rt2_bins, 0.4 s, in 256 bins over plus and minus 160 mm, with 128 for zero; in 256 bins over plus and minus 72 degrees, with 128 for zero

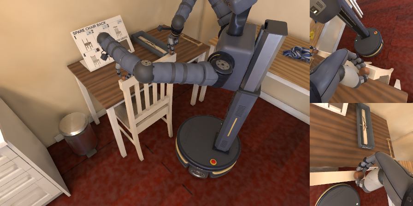R 396 -81 971, -11 17 -98, 53 -82 -20, 20, tips 12 29 124, 24 62 125, 5 65 125, -10 43 56, -22 42 51. L 557 262 972, 19 6 -98, 91 36 20, 21, tips 16 -30 124, 24 -65 125, 6 -66 125, -10 -43 56, -22 -42 51. Base. Camera 52 943 1641, 28 -61 -74, -92 -40 -2

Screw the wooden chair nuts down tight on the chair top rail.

0 127 128 136 128 128 128 182 122 110 132 130 139 130 127 139 131 128 128 128 128 128 128 128 128 136 128 128 128 180 131 145 133 129 118 130 128 116 131 128 128 128 128 128 128 128 128 128
